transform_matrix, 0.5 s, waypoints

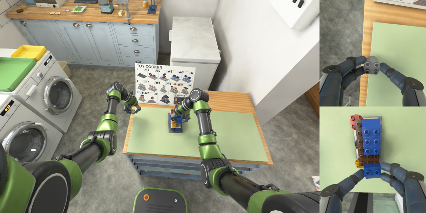R 554 -77 143, 0 0 -100, 16 -99 0, 28, tips 0 -22 145, 12 22 146, -12 22 147. L 626 241 80, 0 1 -100, 3 -100 -1, 24, tips 0 21 145, 12 -21 146, -12 -19 146. Base. Camera 107 7 934, 56 5 -83, 9 -100 0
right matrix: 0.987 0.162 0.002 0.554 0.162 -0.987 0.002 -0.077 0.002 -0.001 -1.000 0.143; gripper: 0.028; thumb: 0.000 -0.022 0.145; index: 0.012 0.022 0.146; middle: -0.012 0.022 0.147
left matrix: 1.000 0.027 -0.003 0.626 0.027 -1.000 0.005 0.241 -0.002 -0.005 -1.000 0.080; gripper: 0.024; thumb: 0.000 0.021 0.145; index: 0.012 -0.021 0.146; middle: -0.012 -0.019 0.146
base: 0.000 0.000 0.000

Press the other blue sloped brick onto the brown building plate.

right matrix: 0.994 0.111 0.007 0.566 0.111 -0.994 0.002 -0.076 0.007 -0.001 -1.000 0.138; gripper: 0.013; thumb: 0.000 -0.017 0.144; index: 0.012 0.018 0.145; middle: -0.012 0.016 0.145
left matrix: 1.000 0.027 -0.003 0.625 0.027 -1.000 0.004 0.241 -0.003 -0.004 -1.000 0.080; gripper: 0.009; thumb: 0.000 0.014 0.143; index: 0.012 -0.013 0.144; middle: -0.012 -0.014 0.145
